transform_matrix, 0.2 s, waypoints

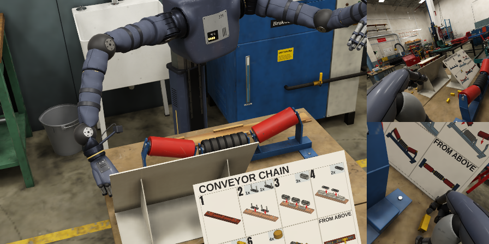R 449 -684 19, 2 17 -98, 99 -14 0, 31, tips 15 15 124, 15 79 126, 6 43 74, -10 40 66, -21 40 60. L 655 160 336, -9 -62 -78, -50 71 -50, 96, tips 15 12 123, 21 -106 124, 4 -106 125, -13 -107 122, -28 -104 102. Camera 1650 -1204 1079, -71 47 -53, 58 81 -7
right matrix: 0.135 0.991 0.022 0.449 0.976 -0.137 0.171 -0.684 0.173 -0.002 -0.985 0.019; gripper: 0.031; thumb: 0.015 0.015 0.124; index: 0.015 0.079 0.126; middle: 0.006 0.043 0.074; ring: -0.010 0.040 0.066; little: -0.021 0.040 0.060
left matrix: -0.862 -0.498 -0.093 0.655 -0.342 0.707 -0.618 0.160 0.374 -0.501 -0.780 0.336; gripper: 0.096; thumb: 0.015 0.012 0.123; index: 0.021 -0.106 0.124; middle: 0.004 -0.106 0.125; ring: -0.013 -0.107 0.122; little: -0.028 -0.104 0.102

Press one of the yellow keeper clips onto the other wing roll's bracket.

right matrix: 0.135 0.991 0.022 0.449 0.976 -0.137 0.170 -0.684 0.172 -0.001 -0.985 0.019; gripper: 0.029; thumb: 0.015 0.017 0.124; index: 0.015 0.076 0.126; little: -0.022 0.039 0.060
left matrix: -0.862 -0.498 -0.093 0.655 -0.342 0.707 -0.619 0.161 0.374 -0.502 -0.780 0.336
